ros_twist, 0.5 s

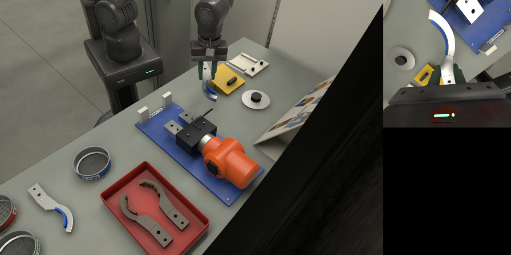R 456 151 133, 0 0 -100, -46 -89 0, 30. Base. Camera 1059 -277 723, -55 34 -76, 51 86 2

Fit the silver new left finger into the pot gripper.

twist: {linear: {x: 0.011, y: -0.046, z: 0.016}, angular: {x: -0.01, y: 0.00, z: -0.91}}
gripper: {position: 0.023}
cmd_vel: {linear: {x: 0.000, y: 0.000}, angular: {z: 0.000}}
